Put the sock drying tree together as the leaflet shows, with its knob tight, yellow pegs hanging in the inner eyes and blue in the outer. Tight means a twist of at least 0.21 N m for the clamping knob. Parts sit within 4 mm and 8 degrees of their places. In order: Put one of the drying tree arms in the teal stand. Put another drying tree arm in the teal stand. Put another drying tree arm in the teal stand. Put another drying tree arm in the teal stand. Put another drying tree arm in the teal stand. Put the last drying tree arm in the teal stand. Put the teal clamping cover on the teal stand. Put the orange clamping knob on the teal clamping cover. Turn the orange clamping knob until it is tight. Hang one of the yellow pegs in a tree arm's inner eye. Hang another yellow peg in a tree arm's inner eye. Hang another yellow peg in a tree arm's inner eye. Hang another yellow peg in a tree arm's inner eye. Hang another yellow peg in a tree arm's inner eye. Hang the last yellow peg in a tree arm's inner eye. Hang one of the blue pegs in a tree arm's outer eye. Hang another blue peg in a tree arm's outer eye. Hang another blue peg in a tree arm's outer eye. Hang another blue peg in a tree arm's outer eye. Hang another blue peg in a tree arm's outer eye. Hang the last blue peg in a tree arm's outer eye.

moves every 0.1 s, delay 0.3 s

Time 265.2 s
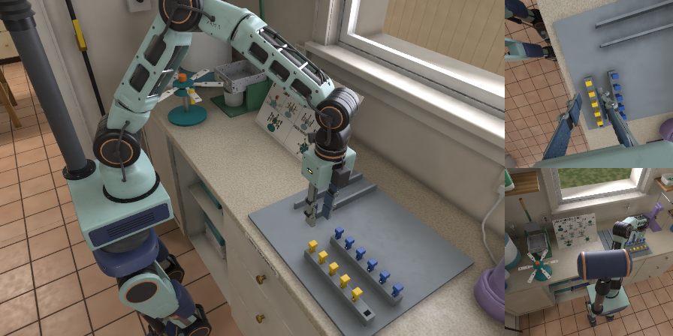C539 R539650392500600500587500549036e468545434

R525505458
R523512462
R519519468
R513525478
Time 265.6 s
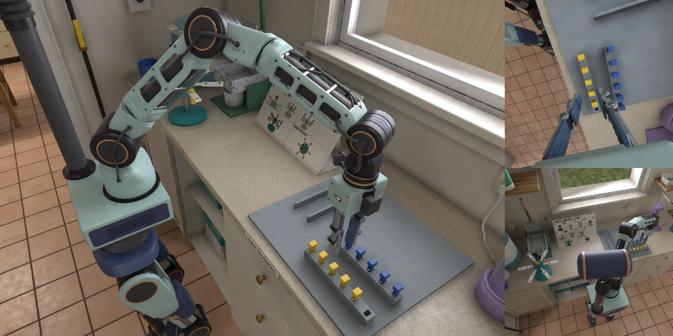C539 R550651373500600500587500549036e480555424

R508527487
R503521495
R501515499
R500509501
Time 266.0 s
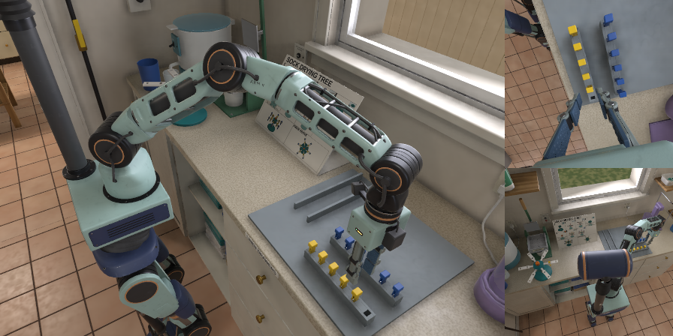C539 R557660361500600500587500549036e489568414

R500505501
R500502500
R500501500
R500501500
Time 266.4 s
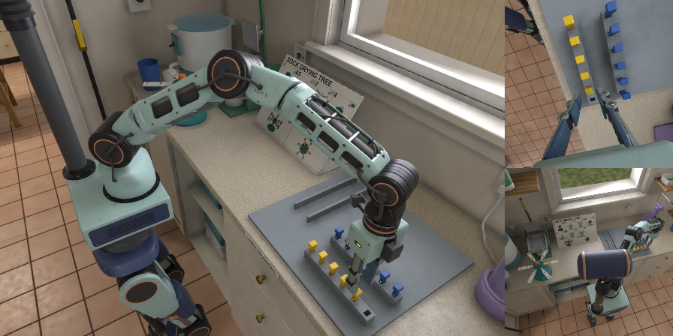C539 R557666360501600499587500549036e491571412

hold
hold
R501504500
R501508500
R500511500
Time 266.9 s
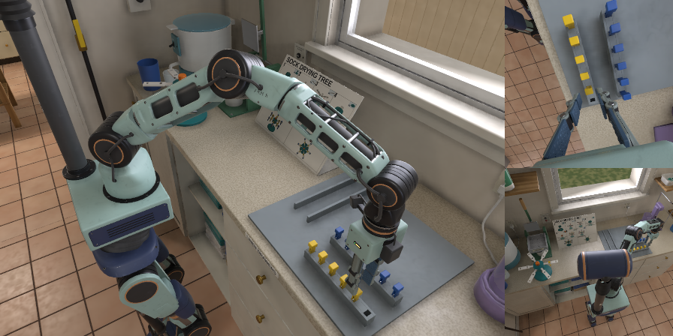C539 R557667360501600499587500549036e491571413

R500511500
R500510500
R500509500
R499507500
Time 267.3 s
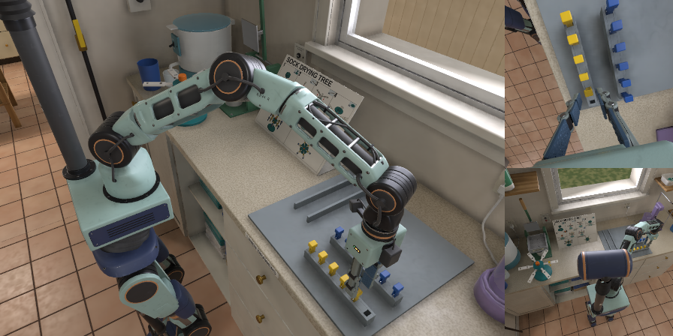C539 R558670360501600499587500549036e492572412

R499505500
R500503500
R501502500
hold
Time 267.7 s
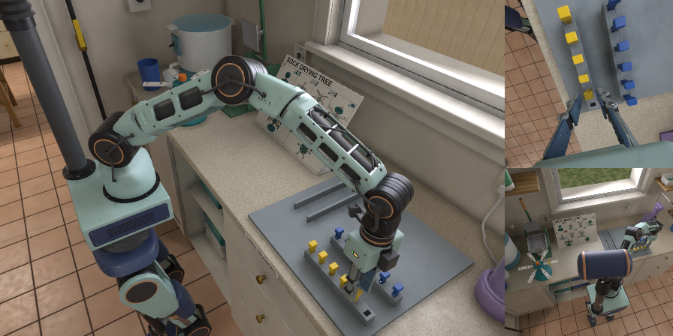C539 R557674360501600499587500549036e493573412

hold
hold
R500500500500500500464
hold
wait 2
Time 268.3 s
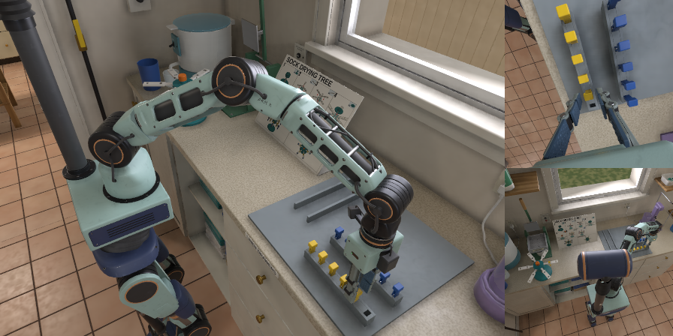C539 R558675360501600499587500549036e493574412

hold
hold
hold
hold
